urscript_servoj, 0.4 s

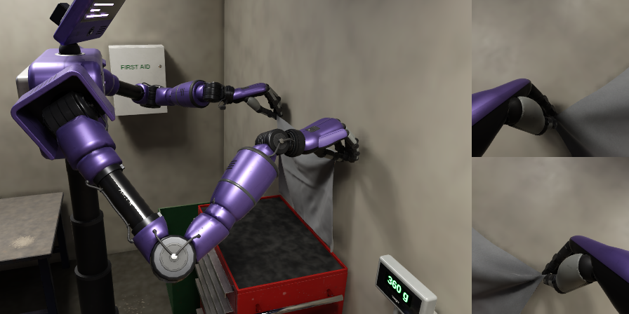R joints 31 38 -18 112 21 -46 26, 932 -380 534, 70 13 -70, 69 12 71, 0, tips 25 77 216, 39 93 221, 7 88 218, -22 88 213, -48 92 191. L joints 59 45 -61 112 2 -53 67, 935 233 528, 69 -12 -71, -70 13 -70, 0, tips 26 -75 218, 39 -96 221, 7 -87 219, -22 -88 213, -48 -92 191. Torso joints 794. Camera 160 -1558 1049, 28 89 -36, 95 -30 1
servoj([0.5440, 0.6653, -0.3090, 1.9490, 0.3704, -0.8046, 0.4558]) # right
rq_move(255) # right
set_thumb([0.025, 0.077, 0.216]) # right
set_index([0.039, 0.093, 0.221]) # right
set_middle([0.007, 0.088, 0.218]) # right
set_ring([-0.022, 0.088, 0.213]) # right
set_little([-0.048, 0.092, 0.191]) # right
servoj([1.0211, 0.7889, -1.0622, 1.9634, 0.0335, -0.9317, 1.1703]) # left
rq_move(255) # left
set_thumb([0.026, -0.075, 0.218]) # left
set_index([0.039, -0.096, 0.221]) # left
set_middle([0.007, -0.087, 0.219]) # left
set_ring([-0.022, -0.088, 0.213]) # left
set_little([-0.048, -0.092, 0.191]) # left
set_torso([0.794])

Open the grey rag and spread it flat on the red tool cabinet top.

servoj([0.5434, 0.6579, -0.3093, 1.9520, 0.3514, -0.8122, 0.4567]) # right
set_thumb([0.030, 0.105, 0.205]) # right
set_index([0.035, 0.070, 0.212]) # right
set_middle([0.008, 0.081, 0.215]) # right
set_little([-0.048, 0.093, 0.191]) # right
servoj([1.0196, 0.7875, -1.0619, 1.9642, 0.0304, -0.9351, 1.1710]) # left
set_thumb([0.030, -0.109, 0.204]) # left
set_index([0.035, -0.073, 0.212]) # left
set_middle([0.008, -0.079, 0.215]) # left
set_ring([-0.022, -0.089, 0.213]) # left
